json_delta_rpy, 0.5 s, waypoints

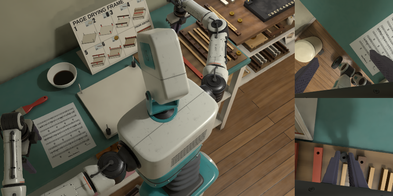R 574 -563 48, 18 -2 -98, -13 -99 0, 20. L 353 405 213, 0 0 -100, 77 -64 0, 128. Base. Camera -356 416 1438, 42 -35 -84, -66 -75 -2

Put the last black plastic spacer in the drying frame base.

{"right": {"position": {"x": 1.3, "y": 34.7, "z": 94.9}, "rotation": {"roll": 0.0, "pitch": 0.0, "yaw": 0.4}, "grip": 0.08}, "left": {"position": {"x": -0.2, "y": 0.1, "z": 0.0}}}
